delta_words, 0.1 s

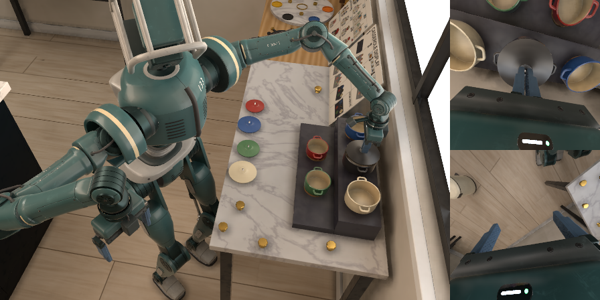R -223 836 459, 0 100 0, 63 0 78, 110. L 496 1027 915, 0 100 0, 18 0 98, 5. Base. Camera 1216, 1 75 66, 100 -1 0

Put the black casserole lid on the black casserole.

R right 0 L down 1 away 1 tipaway 0 close 5 B500500500
